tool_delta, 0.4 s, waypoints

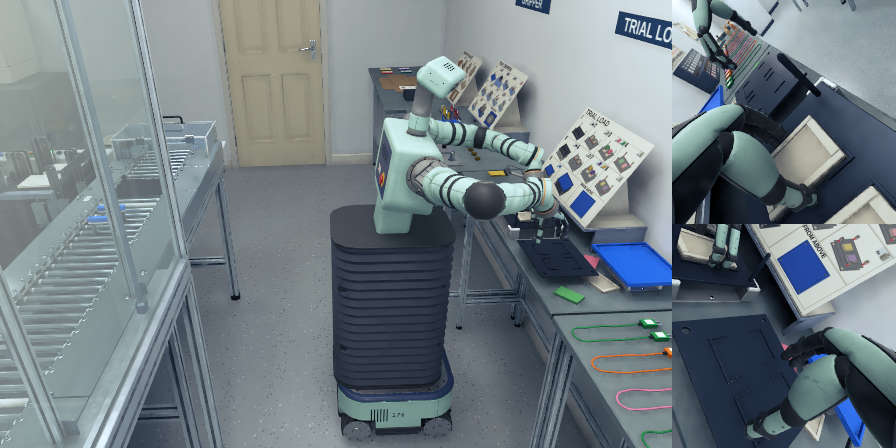R 607 768 1331, 0 100 1, 89 0 45, 72, tips 13 -3 105, 18 81 106, 3 82 105. L 640 819 1575, 1 100 -1, -2 1 100, 55, tips 13 -4 105, 18 -71 105, 3 -71 105. Base. Camera 877, -1 47 88, 100 3 0

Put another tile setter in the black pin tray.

R408469541498500482487t500508500i500493500m500493500 L499509487500500500507t500503500i500494500m500494500 B500499500
